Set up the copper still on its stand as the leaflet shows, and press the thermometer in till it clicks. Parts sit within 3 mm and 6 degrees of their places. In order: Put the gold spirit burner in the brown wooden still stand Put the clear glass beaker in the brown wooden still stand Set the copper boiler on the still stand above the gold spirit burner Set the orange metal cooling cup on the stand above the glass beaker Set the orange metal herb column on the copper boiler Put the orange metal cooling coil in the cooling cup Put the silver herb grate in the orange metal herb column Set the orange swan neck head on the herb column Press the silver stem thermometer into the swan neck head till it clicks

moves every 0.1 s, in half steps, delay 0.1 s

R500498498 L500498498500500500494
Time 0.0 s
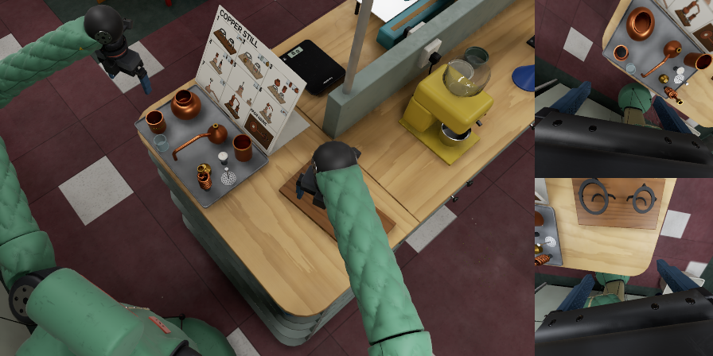C563 R529746352500600500588500453110e550688227 L401746446500600500588500453110e291747422

R512498492e516514511 L508506491e506496501
R529496487e538538503 L519518483500500500482e507484497
R559496478e548550495 L538532469e509470494
R586494473e539546485 L557548456500500500487e520472500
R599492470 L567562447e532488512
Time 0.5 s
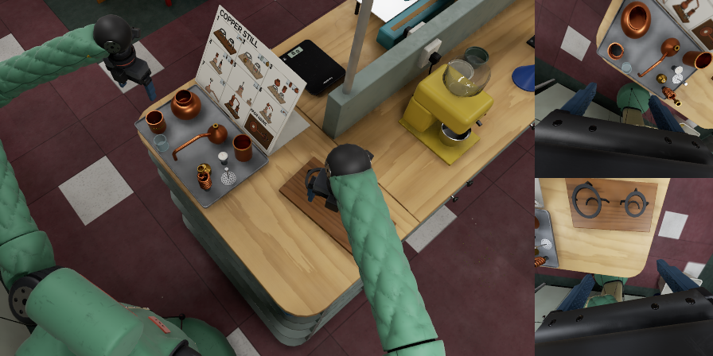C563 R538745349500600500588500453110e556695225 L407752442500600500588500453082e291743421

R599490470 L569572446500500500486e543502522
R597490469 L564570449
R595490469 L560566452500500498487
R597492469 L560568450
R595492469 L562570449500500498487e558508525
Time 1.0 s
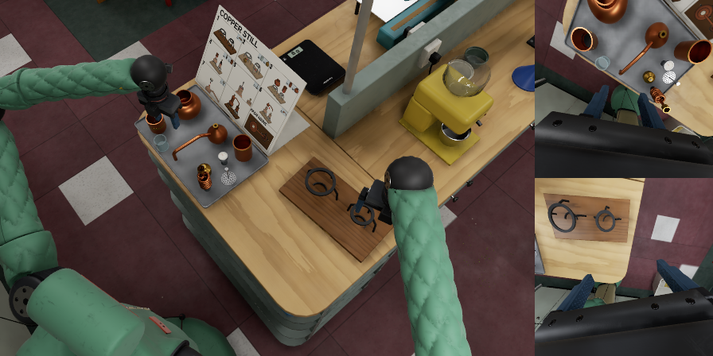C563 R566744341499600500588501453110e563707217 L425772428499600500588501453052e300742425

R595494469 L566570451e562506526
R597494471 L566568453500500500493e568510527
R599492472 L556574460e564518526
R597490469 L540578471e549528523
R593488469 L521568484498500498500e531530518
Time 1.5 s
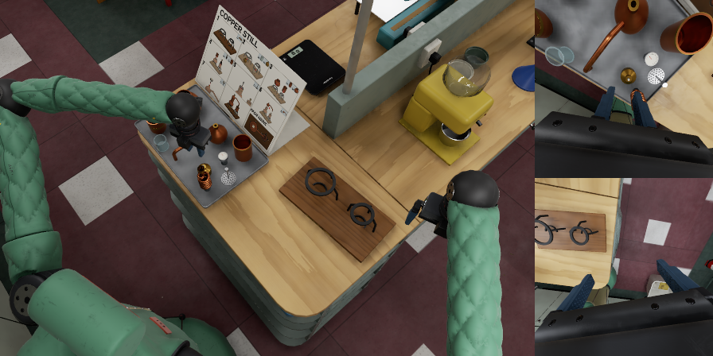C563 R594743333499600500588501453110e568715213 L442792416499600501588501453032e316744431

R591488468 L505556493e514530513
R578490474 L496534499
R556492484 L494514501
R530492491 L496502499
hold
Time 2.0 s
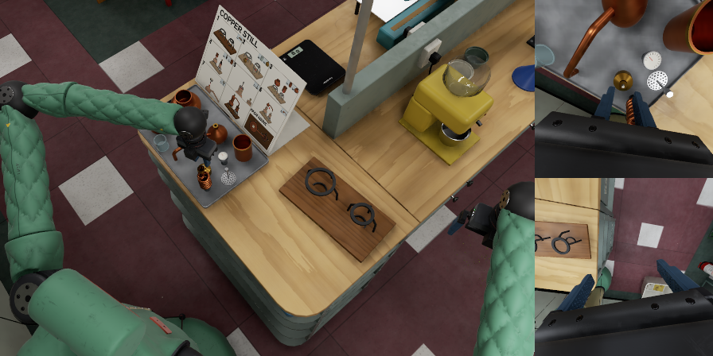C563 R615741327499600500588501453110e570719213 L444803415500600500588500453032e319750434

R498496498
hold
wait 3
R494492499 L494496499
R492492499 L494494499
hold
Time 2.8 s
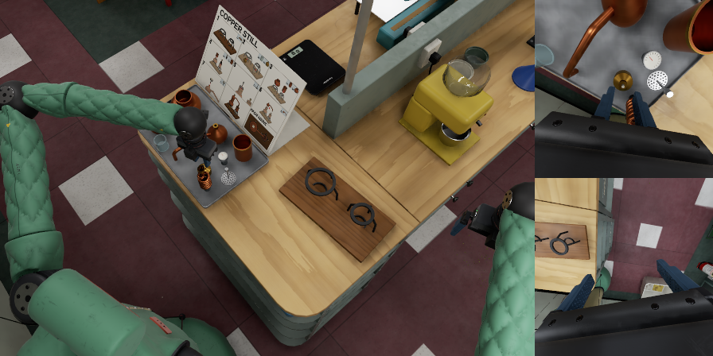C563 R616741327500600500588500453110e570718213 L444803415500600500588500453032e319750434

R496496499
hold
hold
L496508499
L496522499
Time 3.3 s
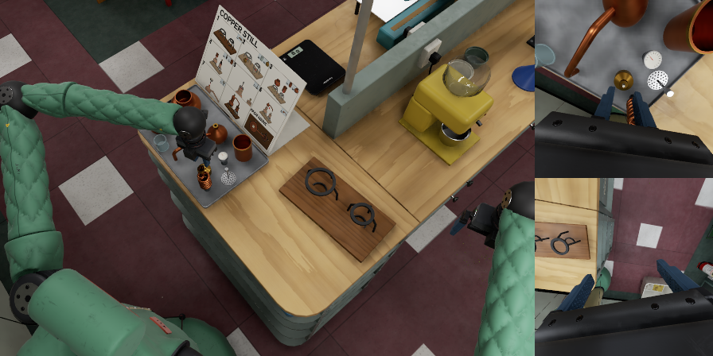C563 R615741327500600500588500453110e570718213 L444803415500600500588500453032e319750434

L496530499
L496532499
L498530500
L498526500e511508504
L496516497e507506503
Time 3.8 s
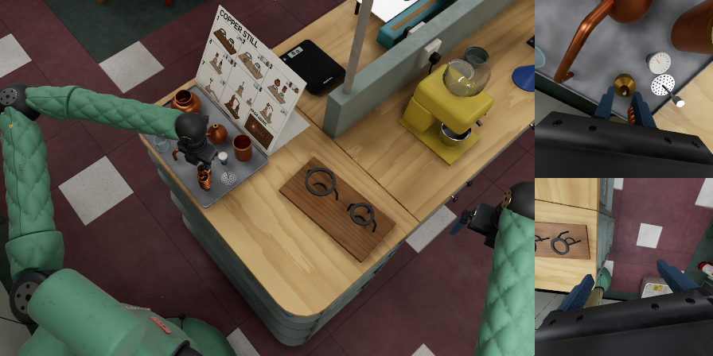C563 R615741327500600500588500453110e570718213 L444811415500600500588500453032e319754435

L496504497
L498498500
hold
L498498500500500500476
hold
hold
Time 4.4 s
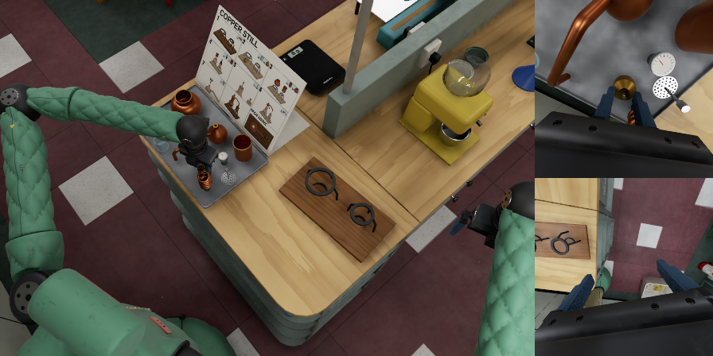C563 R615741327500600500588500453110e570718213 L444813415500600500588500453032e319754435

hold
hold
hold
L498478500
L498460502
L498456500
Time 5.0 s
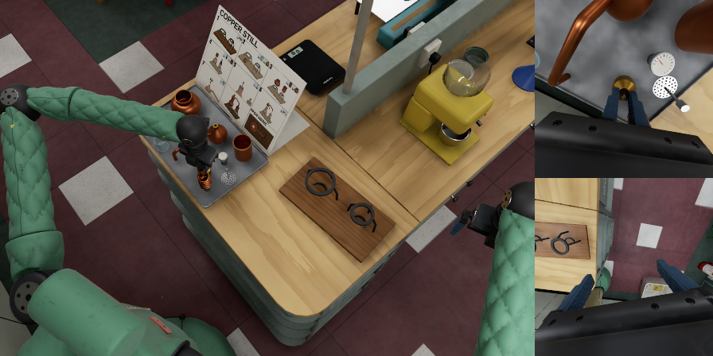C563 R615741327500600500588500453110e570718213 L444812415500600500588500453017e319754435

L496460499
L498474500
hold
hold
L496498499
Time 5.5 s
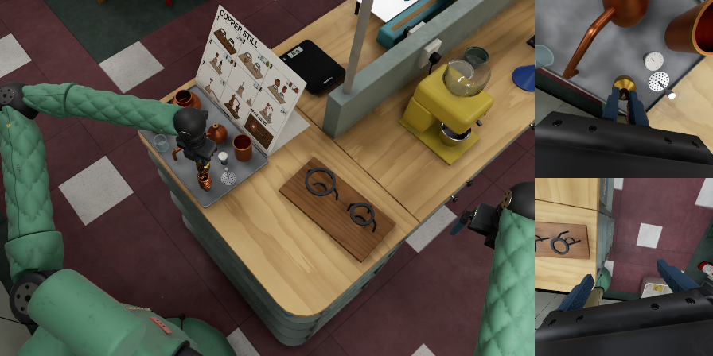C563 R615741327500600500588500453110e570718213 L444804415500600500588500453017e319751434

L496494499
L498480500e508490499
L500462498e511482498
L507440497e517474497
L517426497e529468497
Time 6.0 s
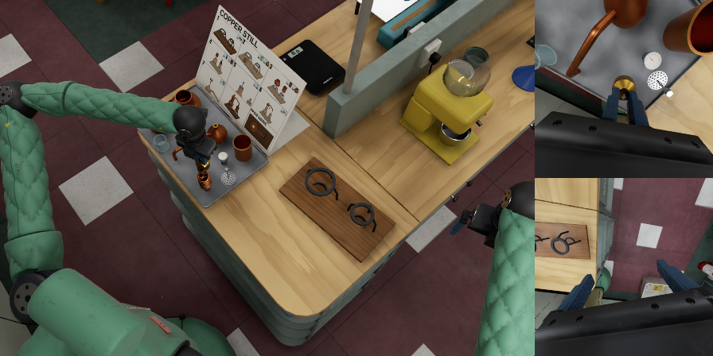C563 R615741327500600500588500453110e570718213 L444801415499600500588500453017e319748433

L536422492502502500500e549462499
L556426486e571462501
L576444484500504500500e591468505
L589466482e601478507
L597480479500504498500e611484504
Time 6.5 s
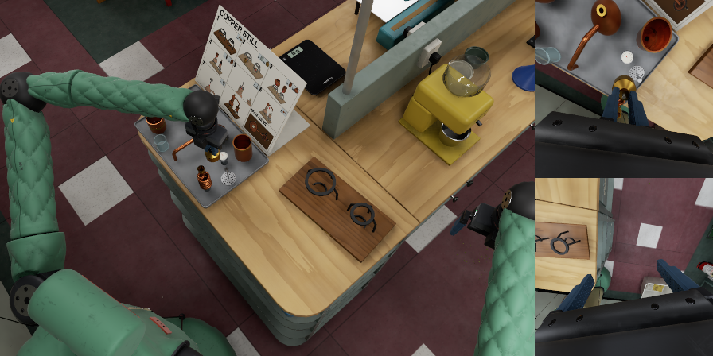C563 R615741327500600500588500453110e570718213 L457782413499600500587501452017e333738433

L600488476e612488500
L602490474500504498500e617488495
L599490474
L596490475500504498500
L598492478
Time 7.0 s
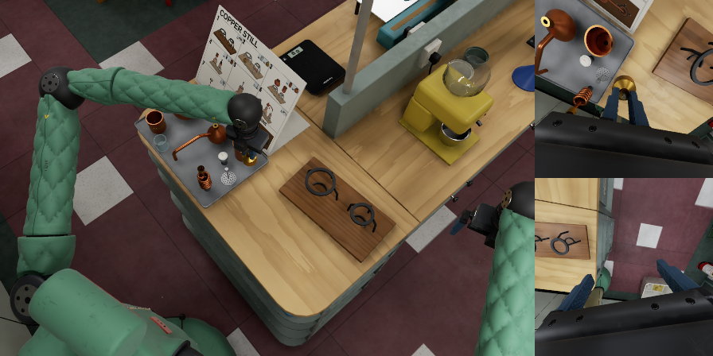C563 R615741327500600500588500453110e570718213 L485779406499600500586501449017e361733432

L598494478500504500500e614498478
L598494478e611498474
L596492477502504498500e607504471
L596494475e608506467
L594494477500504498500e606510465
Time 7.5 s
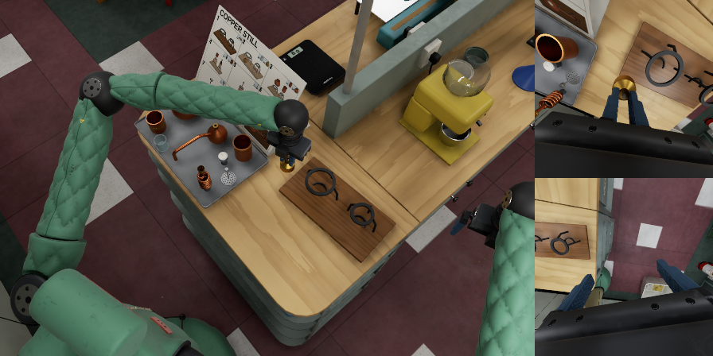C563 R615741327500600500588500453110e570718213 L513778400499600500584501446017e389731425

L589494480e600514464
L572506485500502498500e583518469
L549520491
L521538498
L502548500
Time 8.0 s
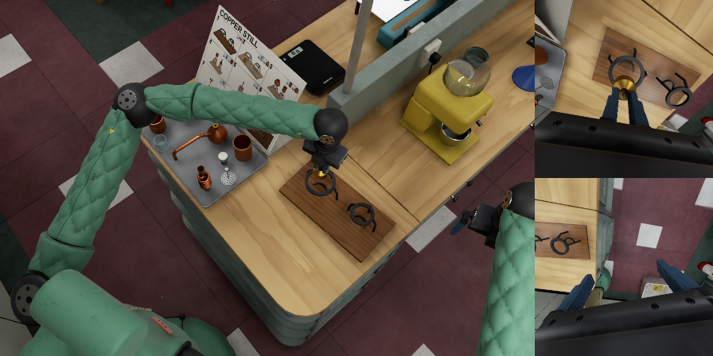C563 R616741327500600500588500453110e570718213 L535780395499600500583501444017e410733418

L496542501500502500500
L496528499
L498512498
hold
L496498499
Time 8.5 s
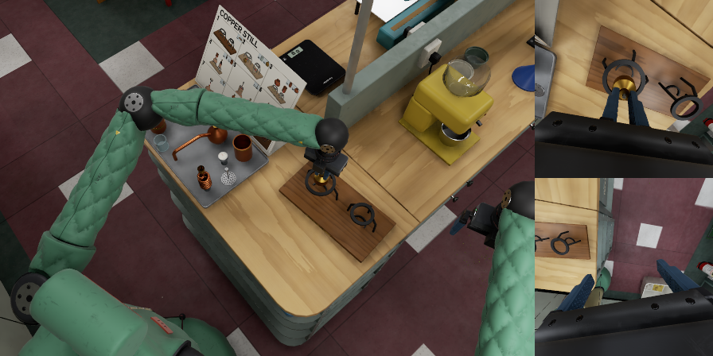C563 R615741327500600500588500453110e570718213 L536790396499600500582501443017e411738419

hold
hold
hold
L494508497
L493520497
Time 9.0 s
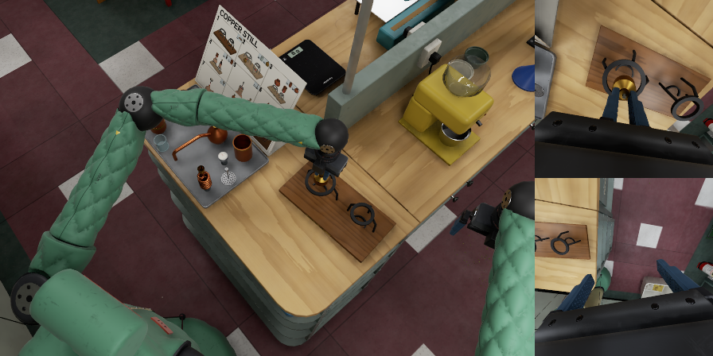C563 R615741327500600500588500453110e570718213 L536790396499600500582501443017e411738419

L492532499
L494540499
L494544497e511528504
L496540497e512524502
L496536497e514522501
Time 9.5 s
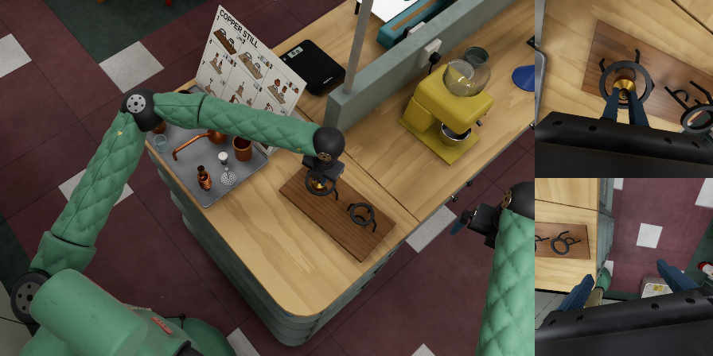C563 R615741327500600500588500453110e570718213 L535800395499600500582501443017e410743421

L495532495e514528503
L495528495e512526502
L496522499
L501512506
L504504509
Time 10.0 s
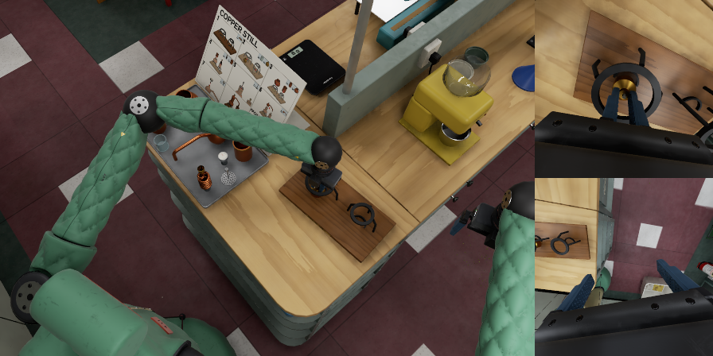C563 R615741327500600500588500453110e570718213 L534810395499600500582501443017e411747423

L503500507
L500498502
L498500500
L498502500
hold
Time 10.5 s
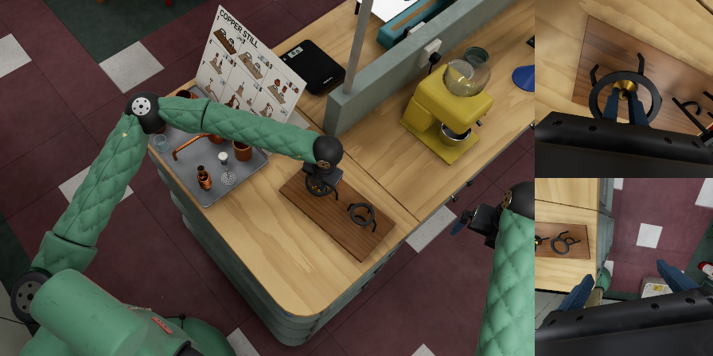C563 R615741327500600500588500453110e570718213 L535811396499600500582501443017e411748423

hold
hold
L498502500500500500514
L498502500500500498512
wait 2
L496496497
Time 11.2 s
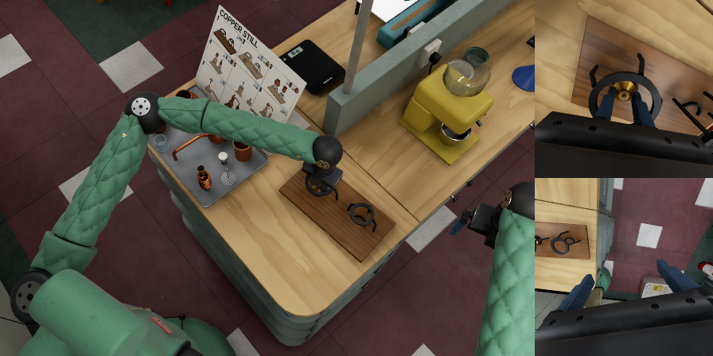C563 R615741327500600500588500453110e570718213 L535812396500600500582500443029e411748423

hold
hold
hold
hold
L498478500
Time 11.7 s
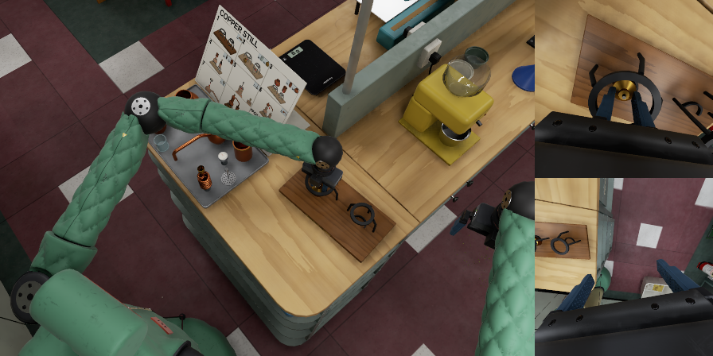C563 R615741327500600500588500453110e570718213 L535811396500600500582500443029e411748423

L500454500
L496426501
L489406502
L474400507500498500500e490460490
L455414514e472462499
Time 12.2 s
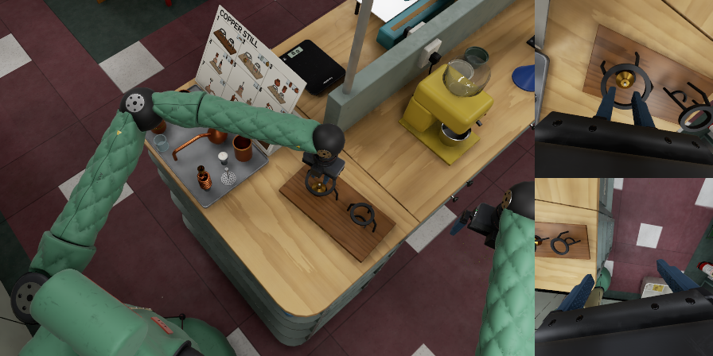C563 R615741327500600500588500453110e570718213 L534795397500600500582500443029e410742421

L426440525500496500500
L406470533500496500494
L400490536500496500500
L398498536500496502500
L396506532500496502500e416510527
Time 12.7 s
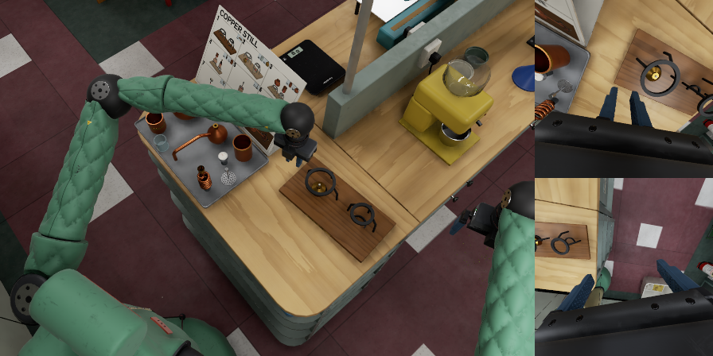C563 R615741327500600500588500453110e570718213 L512784405500600500584500446023e390735427

L397510528500494500495e414510523
L399508530e413512520
L400504532500496502500e415516517
L398504532500496502500e414518514
L397508530500496500496e413518510
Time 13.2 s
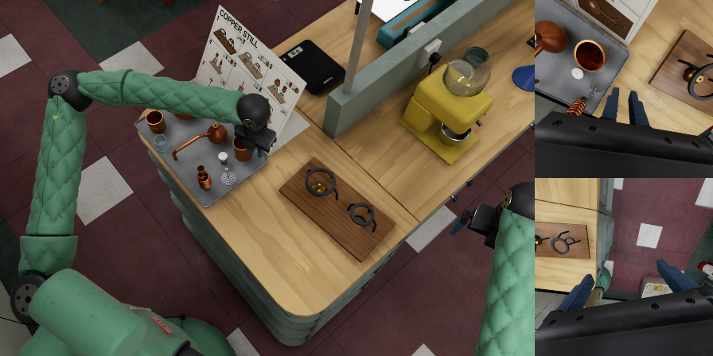C563 R615741327500600500588500453110e570718213 L485787414500600501587500450018e362737433

L399506528500494500500e411518506
L397504530e410522504
L400504532500496502500e413522500
L398504534500496502496e411522496
L396506534498496502500e412524492
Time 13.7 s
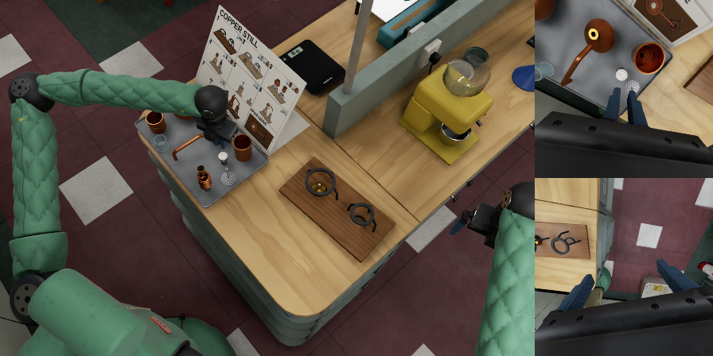C563 R615741327500600500588500453110e570718213 L457789423500600501589500454010e334741434

L398508534498494500500e410530489
L400508534500494500500e413530486
L398506534500496500490e414528480
L398504534500496502500e415524476
L396504534500496502500
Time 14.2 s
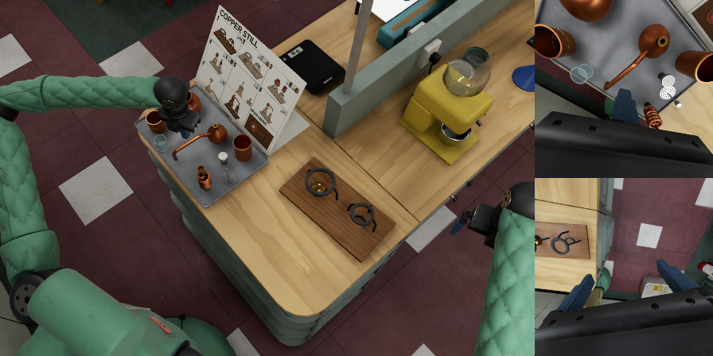C563 R615741327500600500588500453110e570718213 L430792432500600500591500458000e306748429

L401504528502496500500
L406508523502496500500
L432522516
L459538511500498500500e474520489
L483546505
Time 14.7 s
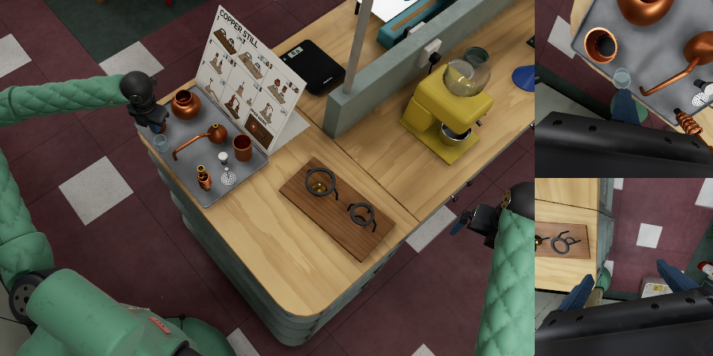C563 R615740327500600500588500453110e570718213 L407796439500600501592500460000e284756421

L496540501
L500524500
L500506500
hold
hold
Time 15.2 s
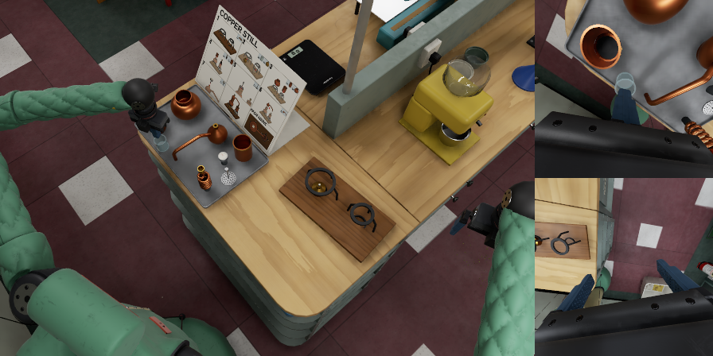C563 R615741327500600500588500453110e570718213 L406804440500600501592500461000e282760420

hold
hold
L500510498
L502522498
L500528498
L498530498
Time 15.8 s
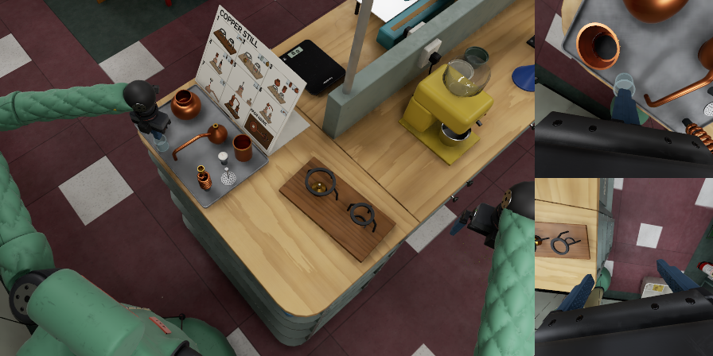C563 R615741327500600500588500453110e570718213 L407806439500600501592500461000e282760421

L496528497
L496524499
L496514499
hold
hold
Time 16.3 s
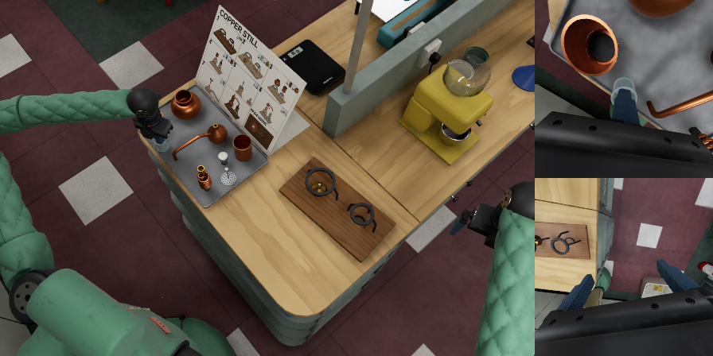C563 R615741327500600500588500453110e570718213 L407813439500600501592500461000e282763421

hold
L496500499500500500515
L496504499
hold
hold
hold
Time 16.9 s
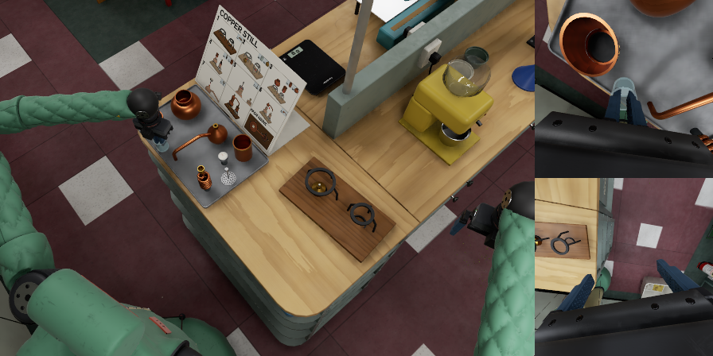C563 R615741327500600500588500453110e570718213 L407814439500600501592500461012e282764421

hold
L498482500e511490504
L498466498e510482502
L498458498
L498462498
L500474500
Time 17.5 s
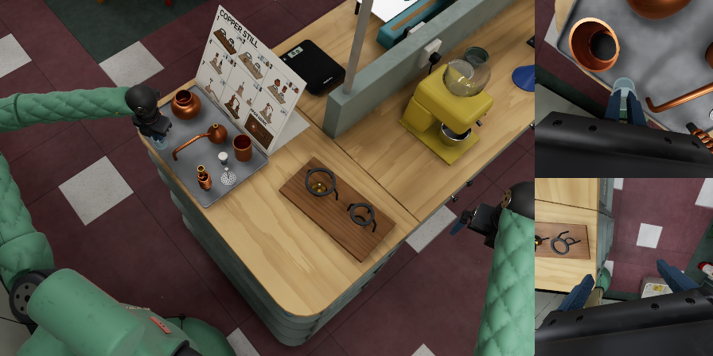C563 R615741327500600500588500453110e570719213 L407808439500600501592501461012e282761421

L498490500
hold
hold
L500480498
L505462497
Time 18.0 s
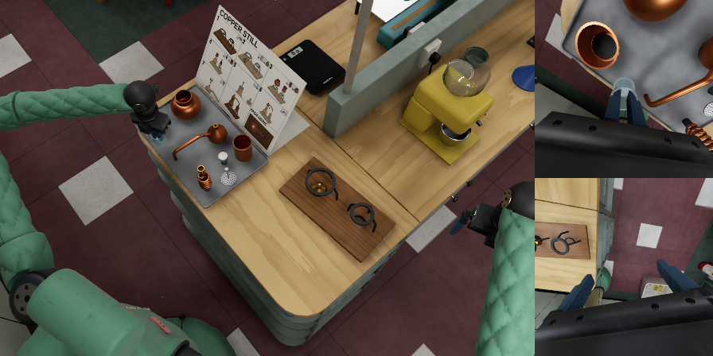C563 R615741327500600500588500453110e570718213 L407805439500600500592500461012e282760421

L522448490
L542446481498502500500e551464520
L566460474
L584476465500502500500
L593482458500504500500e597468534
